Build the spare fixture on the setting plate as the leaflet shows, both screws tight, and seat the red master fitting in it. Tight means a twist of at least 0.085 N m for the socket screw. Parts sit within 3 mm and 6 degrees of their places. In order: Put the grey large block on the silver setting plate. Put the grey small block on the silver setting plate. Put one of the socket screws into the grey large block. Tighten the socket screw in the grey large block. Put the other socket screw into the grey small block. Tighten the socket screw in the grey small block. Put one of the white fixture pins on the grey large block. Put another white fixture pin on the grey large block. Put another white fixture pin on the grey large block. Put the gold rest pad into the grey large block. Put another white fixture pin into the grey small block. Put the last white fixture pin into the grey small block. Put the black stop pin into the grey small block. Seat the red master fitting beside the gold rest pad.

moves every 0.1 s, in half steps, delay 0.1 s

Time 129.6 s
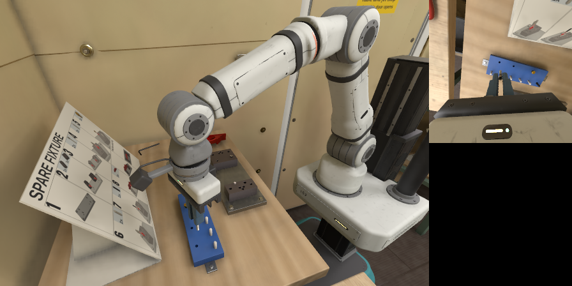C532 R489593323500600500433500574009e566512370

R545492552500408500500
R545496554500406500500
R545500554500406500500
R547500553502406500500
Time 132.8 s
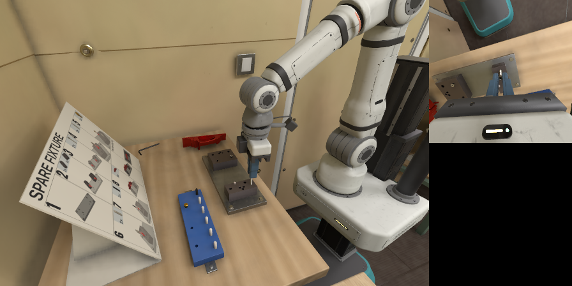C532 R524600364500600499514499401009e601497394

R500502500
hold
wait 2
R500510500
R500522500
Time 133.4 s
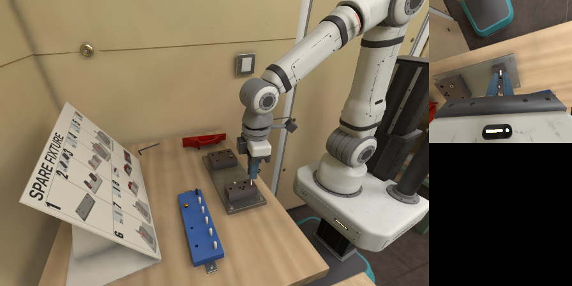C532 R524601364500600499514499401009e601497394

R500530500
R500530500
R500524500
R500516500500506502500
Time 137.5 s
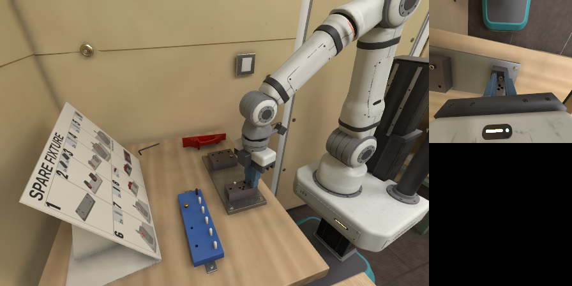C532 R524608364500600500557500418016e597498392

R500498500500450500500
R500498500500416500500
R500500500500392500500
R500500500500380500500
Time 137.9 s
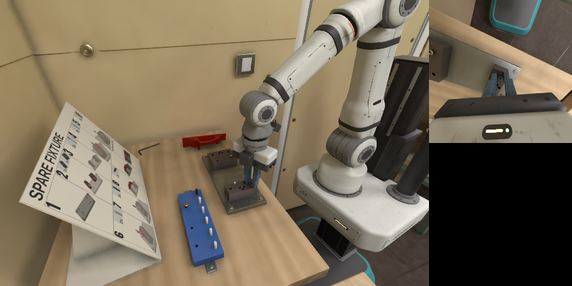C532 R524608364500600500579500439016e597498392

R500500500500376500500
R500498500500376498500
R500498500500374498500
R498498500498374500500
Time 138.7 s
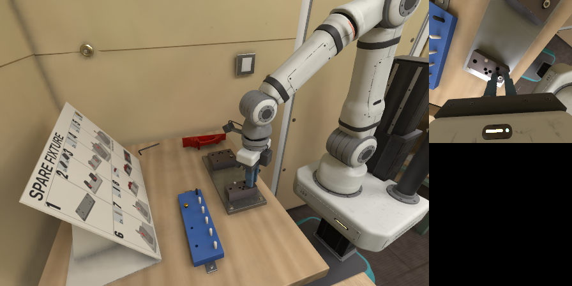C532 R524608364500600500549500587016e597498392

R500498502500374500500
R500498500500376500500
R500500500500376498500
R500500500500374498500
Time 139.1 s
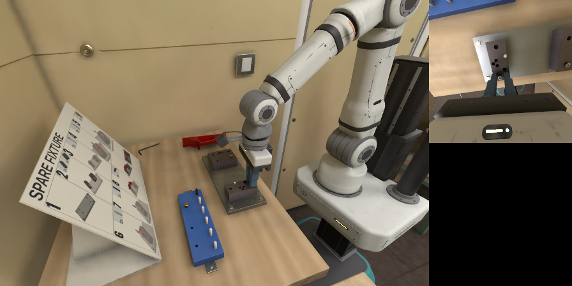C532 R524608364500600500466500594016e597498392

R500500500500374500500
R500498500500374500500
R500498500500374500500
R500498500500374500500
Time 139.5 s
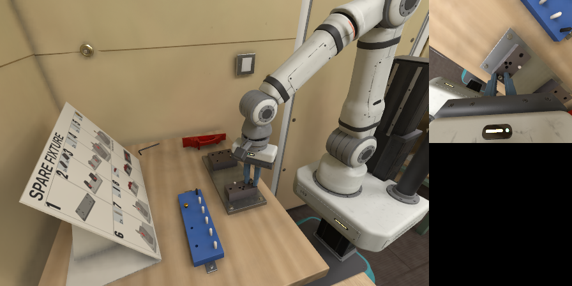C532 R524607364500600500403500524016e597498392

R500500500498376500500
R500498500498376500500
R500500500500374500500
R500500500500374500500
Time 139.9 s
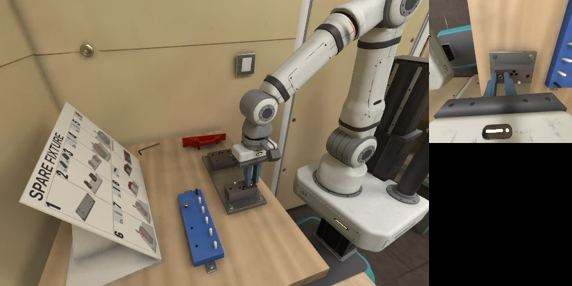C532 R524607364500600500413499451016e598498392

R502500500500374500500
R500498500500382500500
R500498500500396500500
R500498500500426500484
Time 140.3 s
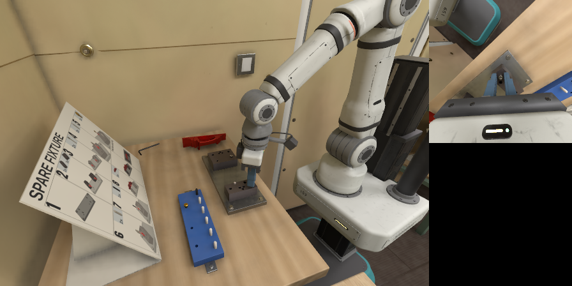C532 R524607364500600500480500402016e598497392

R500500500500462500500
R500500500
hold
hold
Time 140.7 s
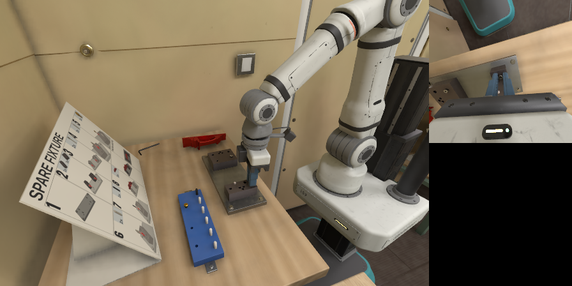C532 R524607364500600500514500401009e598497392

hold
R500500500500518500500
R500500500500550500500
R500500500500584500500
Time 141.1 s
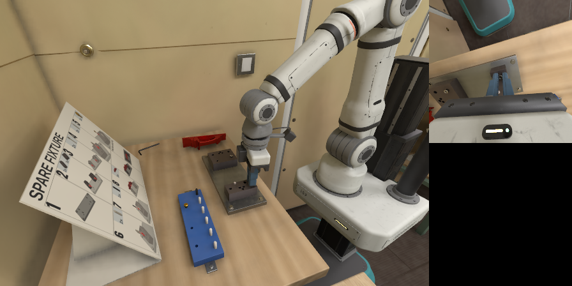C532 R524607364500600500510500401009e598497392

R500500500500608500500
R500500500500622500500
R500500500500626500500
R500500502500626500500
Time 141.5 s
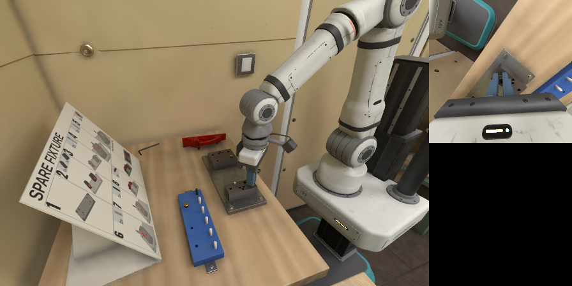C532 R524607364500600500445500417009e598497392

R500500502500624500500
R500500502502624500500
R500500502502626500500
R500500502502626500500
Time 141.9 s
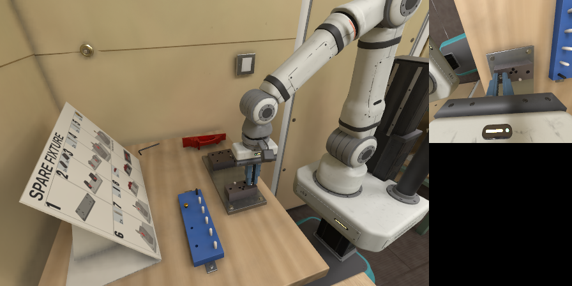C532 R524607364500600500401499488009e598497392

R500500502500626500500
R500500502500626500500
R500500502500626500500
R500500502502624500500
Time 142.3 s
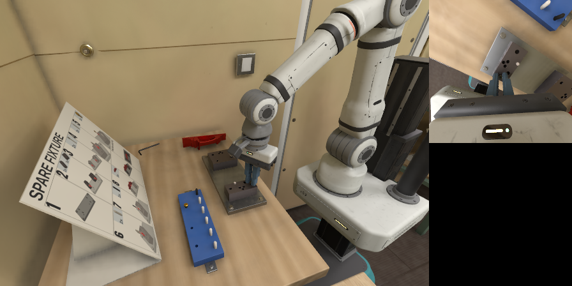C532 R524607364500600500427500568009e598497392

R500500502502624500500
R500500502500626500500
R500500500500626500500
R500500500500626500500
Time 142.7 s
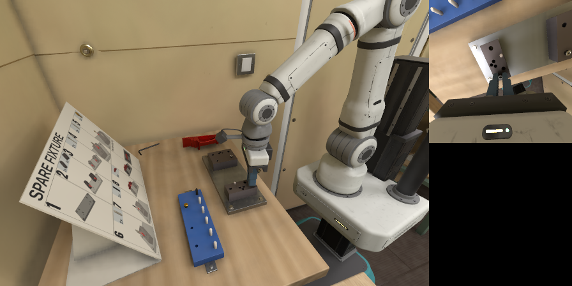C532 R524607364500600500504500600008e597498392

R500502500502626500500
R500502500500626500500
R500502500500624500500
R500502500500624500500
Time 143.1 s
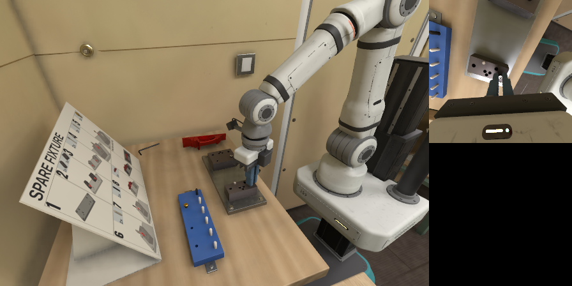C532 R524607364500600500579500561008e597498392

R500502500502626500500
R500502500502626500500
R500502500500626500500
R500502500500618500500
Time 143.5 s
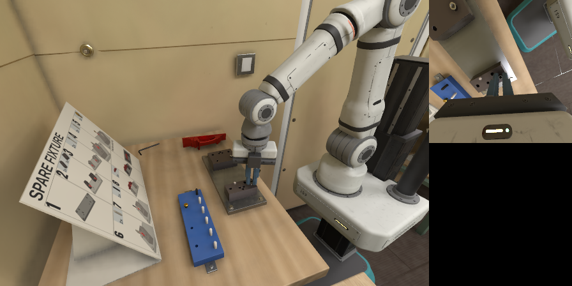C532 R524607364500600500595500469008e597498392

R500502500500604500500
R500502500502574500500
R500500500502538500500
hold
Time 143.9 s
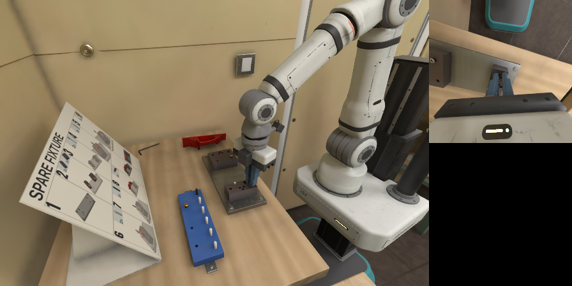C532 R524607364500600499561499421008e597498392

hold
hold
R500500500500500500510
R500500500500500500508
hold
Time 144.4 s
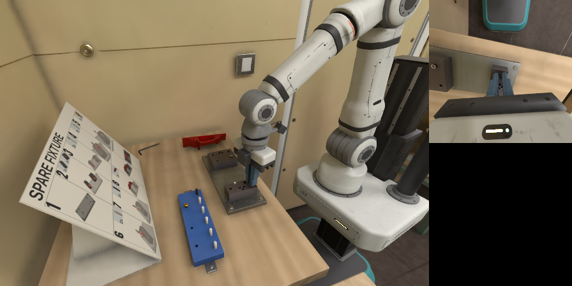C532 R524607364500600500557500418008e597498392

hold
R500500500500482500500
R500500500498450500500
R500500500498416500500
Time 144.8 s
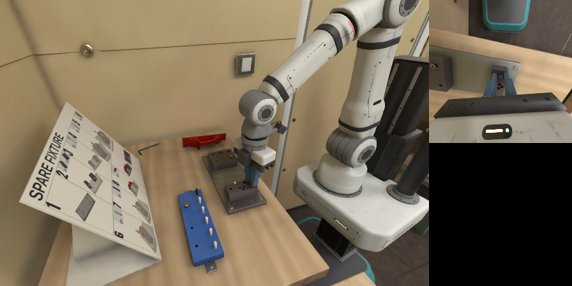C532 R524607364500600500563500422016e597498392

R500500502500392500500
R500500500500378500500
R500500500500374500500
R500500500498374500500
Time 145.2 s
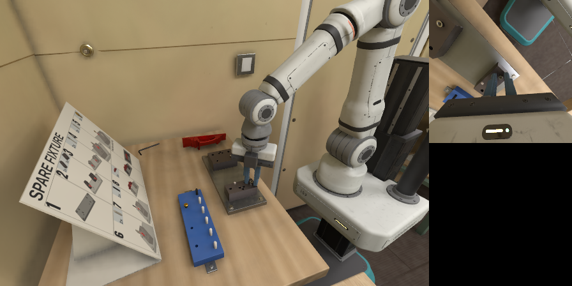C532 R524607364500600500599500486016e597498392

R500500500498376500500
R500500500500376500500
R500500500500374500500
R500500500500374500500
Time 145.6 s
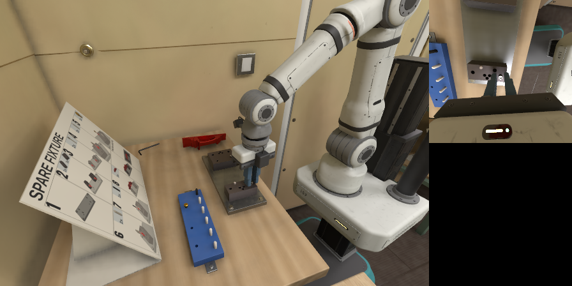C532 R524607364500600500575500566016e597498392

R500498502500374498500
R500498500500374498500
R500500500500374500500
R500500500500376500500
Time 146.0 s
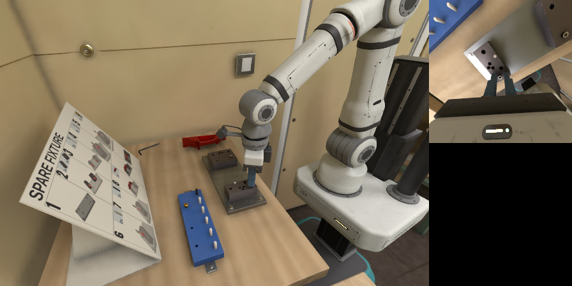C532 R524607364500600500508500600016e597498392

R502500500500376500500
R500500500500374500500
R500500500498374500500
R500500500500374500500
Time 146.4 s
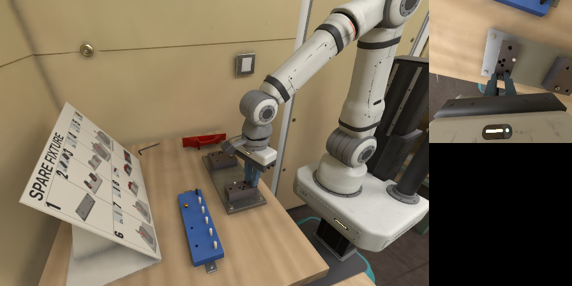C532 R524607364500600500429499571016e597498392

R500500500500374500500
R500500500500374500500
R500500500500376498500
R500500500500376500500
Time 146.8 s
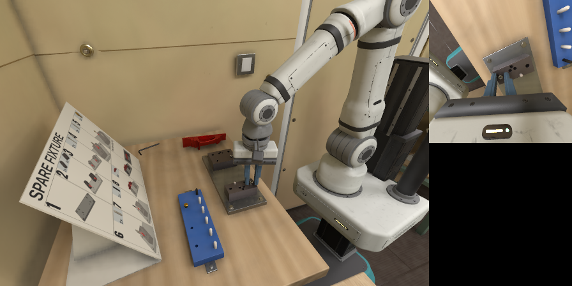C532 R524607364499600500400499492016e598498392

R500500500500374500500
R500498500498374500500
R500498500500374500500
R500500500500382500500
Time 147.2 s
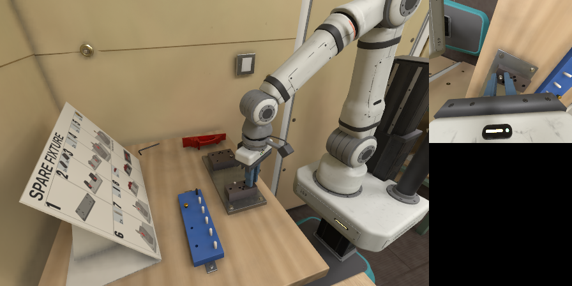C532 R524607364500600500451500413016e597498392

R500500500500396500500
R500500500498426498484
R500500500500462500500
hold
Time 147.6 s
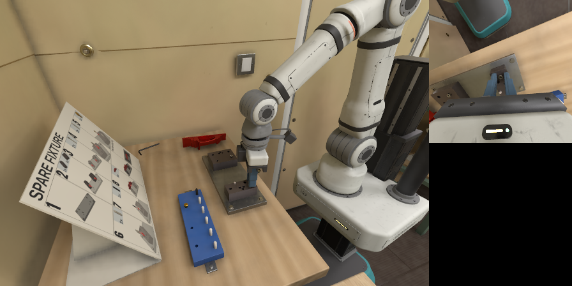C532 R524607364500600499512499401012e597498392

R500500500500500500500
hold
hold
R500500500500518500500
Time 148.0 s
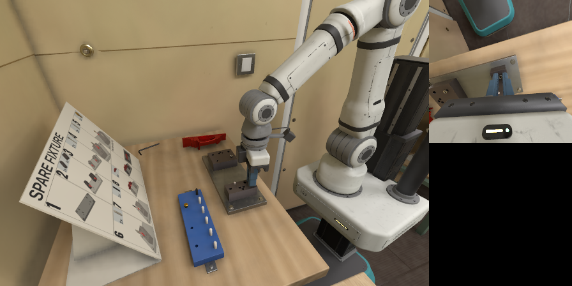C532 R524607364500600500513500401009e597498392

R500500500500550500500
R500500500500584500500
R500500500500608500500
R500500500500620500500
